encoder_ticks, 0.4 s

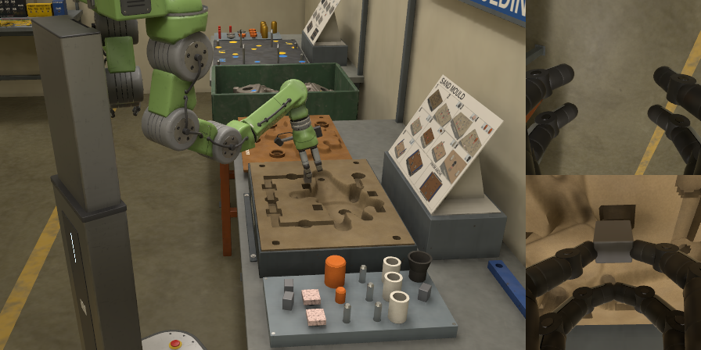R joints -14 -15 62 60 130 118 92, 535 -131 142, 23 -13 -96, 49 87 0, 23, tips 18 -19 145, 18 20 145, -18 5 140, -18 -5 140. L joints 72 -25 80 58 61 -149 -30, 202 561 195, 0 0 -100, -95 32 0, 63, tips 18 39 147, 18 -39 147, -18 -39 147, -18 39 147. Torso joints 793. Base. Camera -475 -1366 891, 50 75 -43, 83 -56 0
1889,1881,2756,2726,3524,3388,3090,23,18,-19,145,18,20,145,-18,5,140,-18,-5,140,2863,1759,2963,2710,2738,358,1711,63,18,39,147,18,-39,147,-18,-39,147,-18,39,147,793,0,0,2048

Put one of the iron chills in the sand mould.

1881,1887,2734,2727,3539,3366,3112,8,18,15,126,18,-28,112,-18,-25,118,-18,25,118,2864,1759,2963,2710,2739,358,1711,63,18,39,147,18,-40,147,-18,-39,147,-18,39,147,793,0,0,2048
